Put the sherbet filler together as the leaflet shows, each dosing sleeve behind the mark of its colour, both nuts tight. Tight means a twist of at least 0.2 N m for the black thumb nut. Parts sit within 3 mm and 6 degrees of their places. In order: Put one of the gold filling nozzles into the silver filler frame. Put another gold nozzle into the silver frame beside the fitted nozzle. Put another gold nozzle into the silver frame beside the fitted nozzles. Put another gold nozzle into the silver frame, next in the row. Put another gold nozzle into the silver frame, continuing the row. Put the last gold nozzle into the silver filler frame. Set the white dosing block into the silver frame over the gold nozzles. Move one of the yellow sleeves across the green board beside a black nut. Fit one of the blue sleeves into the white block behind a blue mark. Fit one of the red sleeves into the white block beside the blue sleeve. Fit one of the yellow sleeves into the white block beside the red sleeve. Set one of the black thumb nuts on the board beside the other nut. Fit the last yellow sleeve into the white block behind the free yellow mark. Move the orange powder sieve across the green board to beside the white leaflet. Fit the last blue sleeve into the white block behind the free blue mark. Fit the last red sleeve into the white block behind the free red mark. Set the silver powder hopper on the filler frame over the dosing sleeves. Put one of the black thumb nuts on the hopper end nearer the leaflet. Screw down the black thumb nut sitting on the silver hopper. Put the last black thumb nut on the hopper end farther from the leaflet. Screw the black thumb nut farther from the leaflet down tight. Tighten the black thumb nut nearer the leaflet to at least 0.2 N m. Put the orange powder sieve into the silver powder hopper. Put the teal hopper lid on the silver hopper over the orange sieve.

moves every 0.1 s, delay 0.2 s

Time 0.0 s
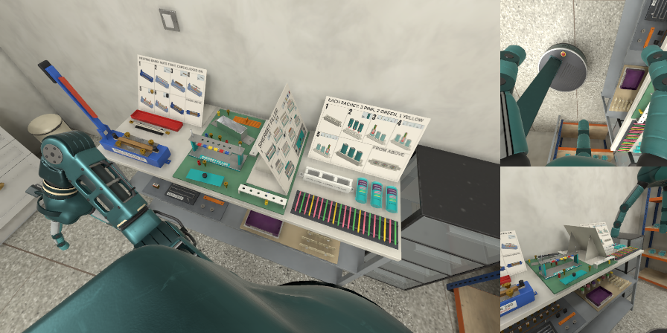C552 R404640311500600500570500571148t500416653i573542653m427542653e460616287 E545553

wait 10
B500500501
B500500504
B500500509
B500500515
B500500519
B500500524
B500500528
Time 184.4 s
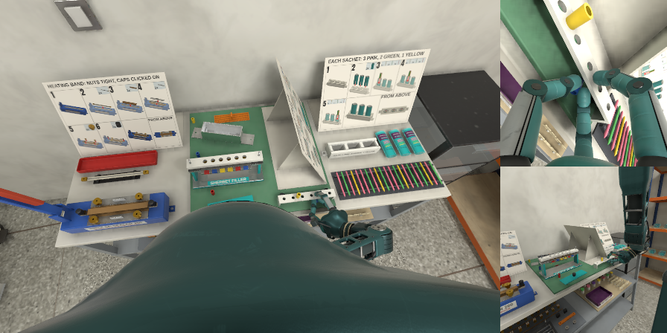C561 R564699324473545585576455548014t500488651i519511652m490506651e537638262 E493562

R500504498
R500504496
R501504495m506496497
R502504493
R502504492
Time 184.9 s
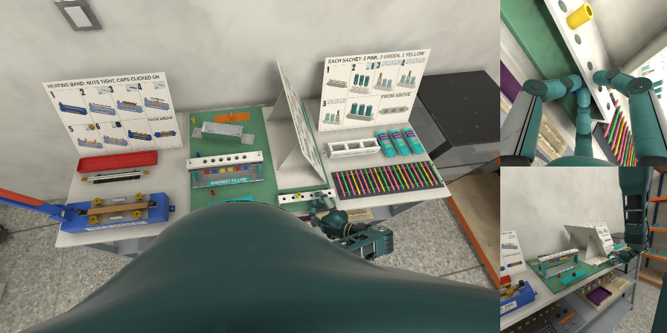C561 R564699323473545585576455548014t500488651i520511652m490506651e537638262 E493562

R502504491
hold
R500505497499500500500
hold
R500504498
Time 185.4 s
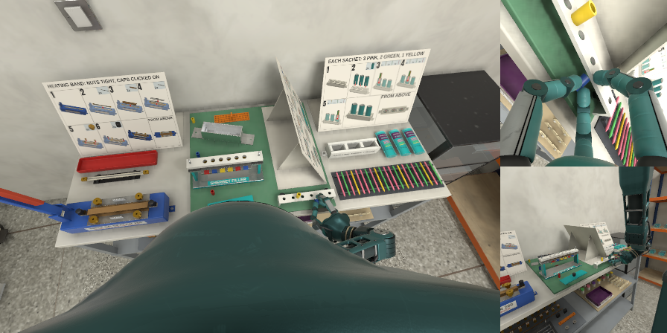C561 R565699321473545585576455548014t500489651i520511652m490506651e537638261 E493562

hold
R500504497i489494495m507496496
R500504496
R500504496
R500503495
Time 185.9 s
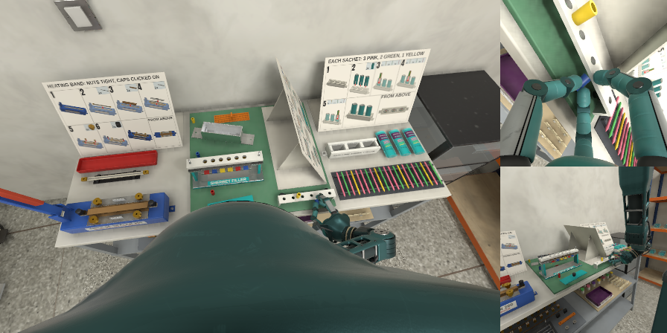C561 R565699321473545585575455548014t500489651i520512652m490506651e537638261 E493562

R500503495
R500503495
R500503497t500501499i492496497m503498498
Rt500502499m504498497
Rt500503499i491495496m505497497
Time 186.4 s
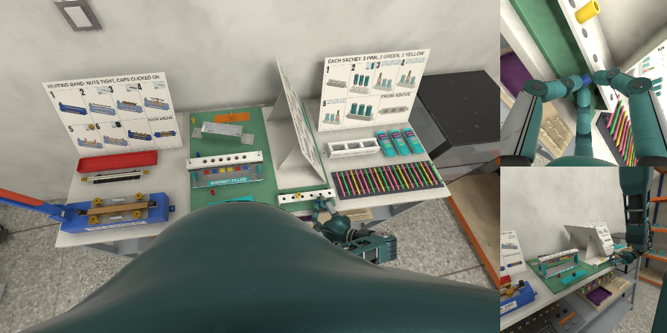C561 R566699320473545585575455548014t500489651i520511652m490506651e537639261 E493562

Ri489494495m506496496
Rt500504498
R500503499
R501503498
R501503497
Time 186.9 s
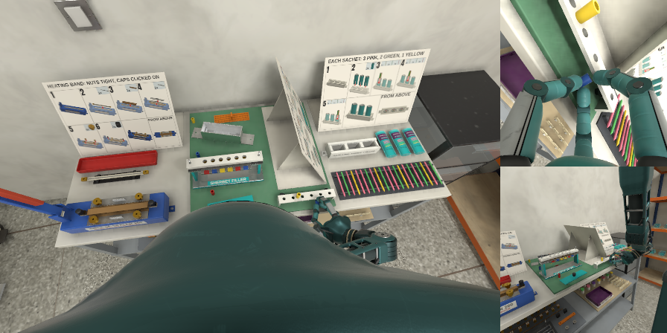C561 R566699319473545585576455548014t500489651i520512652m490506651e537638260 E493562

R501503496
R501504496
R500504496
hold
Rt500501499i491495496m503498498
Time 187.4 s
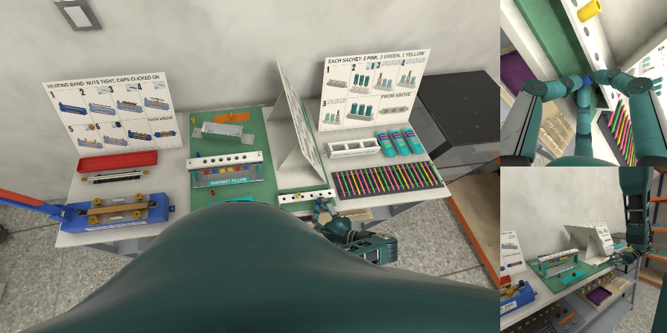C561 R566699318473545585575455548015t500489651i521512653m490506651e538638260 E493562

hold
R500502498t500499501m500500501
hold
hold
Rt500501499i493496497m501499499
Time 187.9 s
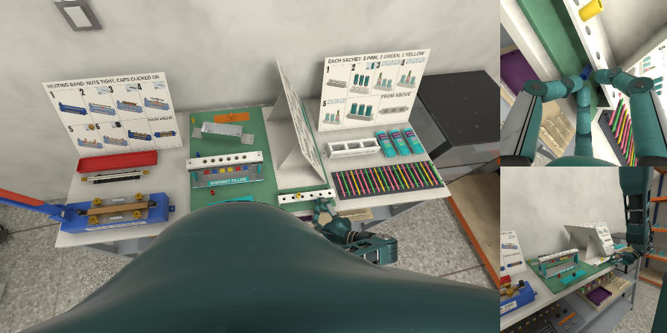C561 R566699318473545585575455548013t500490650i522513653m493504649e538638260 E493562

Rt500503499i496497499m503498499
Rt500498502i503502503m497502503
Rt500500502i502501503m499501503
Rt500501502i501500503m500500503
Rt500503501i498499501m502499501
Rt500504500i496498500m504498500
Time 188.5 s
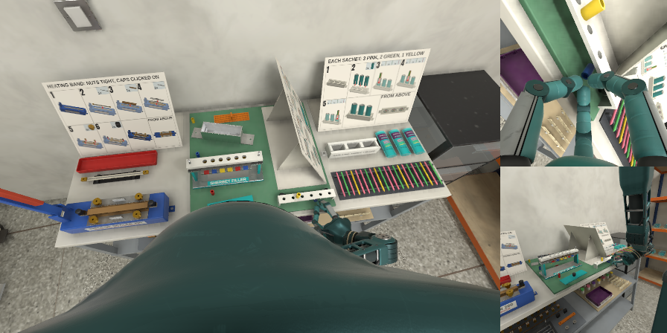C561 R566700318473546585576456548008t500489652i514508651m492505651e537638260 E493562

Rt500496500i498499500m496502500
R500497502t500490500i504502500m491505500
R499493503t500487500i507504500m488507499
R499493503497499499500
R500496501495498498500
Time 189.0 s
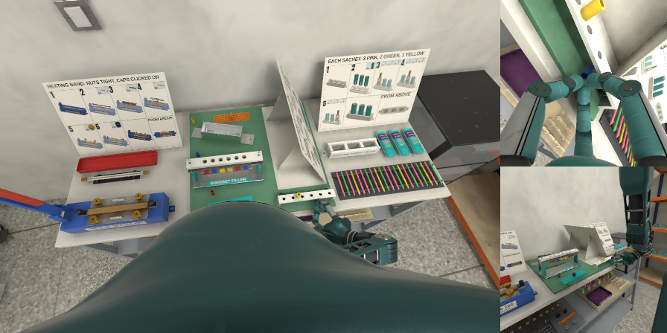C561 R566699318473546585576456548008t500488652i512507652m490506653e537638260 E493562

hold
R500500501
R497499504499500500500
R494498508
R495498506
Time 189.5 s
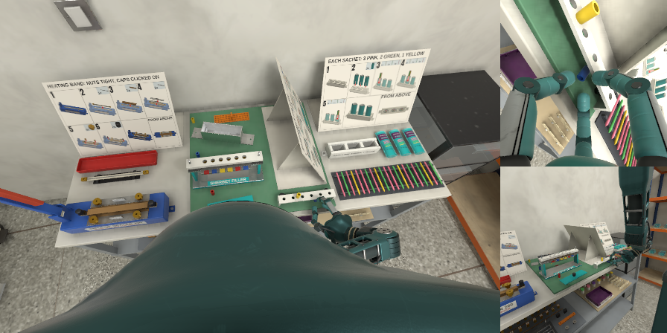C561 R566698318472550582574457551027t500478653i518511652m481511652e536639260 E493562

hold
hold
R500500500
R500500501
R499499505
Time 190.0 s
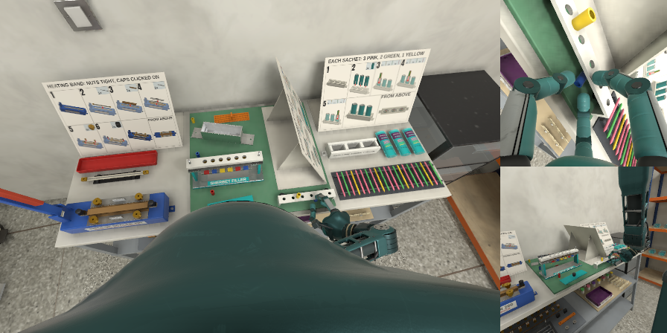C561 R564697320472551582574457552027t500478653i519511652m481511652e534640261 E493562

R498499509501501500500
R498499512
R497499511
R498499508
hold
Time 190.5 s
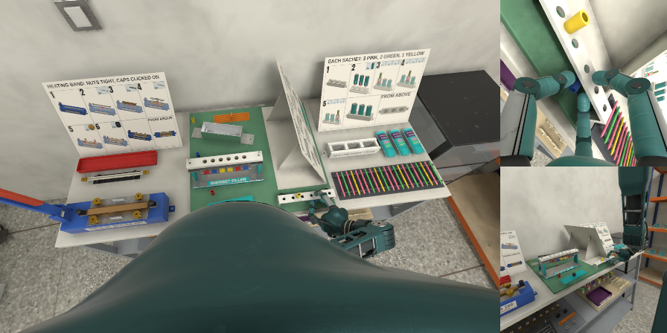C561 R564697324473550582574457551027t500478653i519511652m481511652e534639262 E493562

hold
Rt500503500i498499500m501499500
Rt500502499i498499499
Rt500505498i494496498m506497498
Rt500501500i499499500m503499500
Rt500503499i498499499m502499499
Rt500505498i496498498m504498498
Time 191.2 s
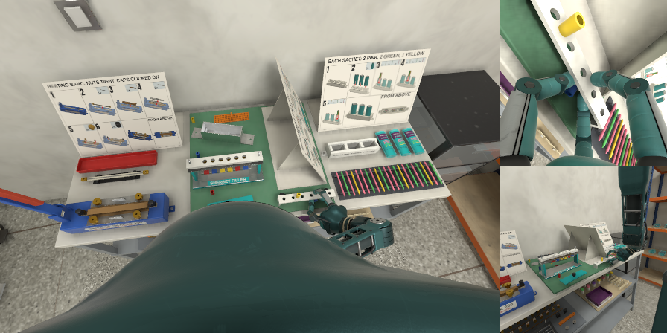C561 R563696326473550582574457551020t500481652i515509651m483510651e534639263 E493562

Rt500503499i498499499m501499499
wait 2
R501501500i499499500m501499500
R501502500t500503499i498499499m502499499
R501504499t500502500i499499500m501499500
R501505499
R501505499
R501506499t500496501i501500501m498501502
